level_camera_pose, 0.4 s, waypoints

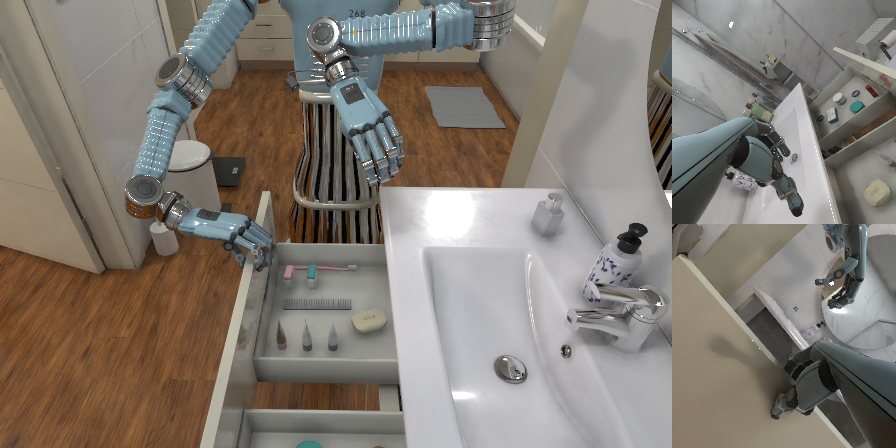R -174 644 645, 19 96 -21, 98 -20 -1, 21, tips 16 70 128, 25 107 127, 6 108 127, -11 110 123, -28 113 106. L 63 441 697, 25 97 8, -30 0 95, 69, tips 17 -47 128, 25 -132 127, 7 -132 127, -12 -133 123, -28 -135 106. Camera 1404, 0 64 77, 100 -1 0
R456661411519596479598480499021t500500500i500500500m500500500r500500500l500500500 L516610424525597508470500595069t500500500i500500500m500500500r500500500l500500500

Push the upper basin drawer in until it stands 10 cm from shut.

R459661411520596479598479498005t503516495i499490498m500493498r500496499l500499500 L515610424525597508470500595069t500501500r500499500
